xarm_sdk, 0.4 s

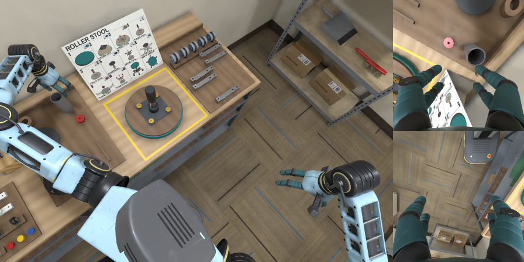R 377 -303 1188, 0 0 -100, 0 100 0, 112, tips 19 -66 131, 19 66 131, -19 66 131, -19 -66 131. L 289 693 989, 3 -1 -100, -17 99 -2, 58, tips 19 37 131, 19 -37 131, -19 -37 131, -19 37 131. Base. Camera 118 -10 1861, 34 11 -93, 51 -86 9
right.set_servo_cartesian([376.7, -302.6, 1188.1, 179.9, -0.1, -180.0])
right.set_gripper_position(850)
right.move_thumb(18.6, -65.8, 131.2)
right.move_index(18.6, 65.7, 131.2)
right.move_middle(-18.6, 65.7, 131.2)
right.move_ring(-18.6, -65.7, 131.2)
left.set_servo_cartesian([288.8, 692.7, 989.4, -179.0, 1.6, -170.3])
left.set_gripper_position(442)
left.move_thumb(19.1, 37.0, 130.6)
left.move_index(18.6, -37.2, 131.1)
left.move_middle(-18.6, -37.0, 130.7)
left.move_ring(-18.6, 36.8, 130.6)
base.move(0.0, 0.0, 0.0)

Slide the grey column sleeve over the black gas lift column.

right.set_servo_cartesian([376.6, -302.0, 1188.2, 179.9, -0.2, -180.0])
left.set_servo_cartesian([262.0, 735.4, 942.3, -179.9, 0.2, -170.4])
left.set_gripper_position(446)
left.move_thumb(19.1, 37.2, 130.6)
left.move_index(18.6, -37.8, 131.1)
left.move_middle(-18.6, -37.3, 130.8)
left.move_ring(-18.6, 37.1, 130.6)
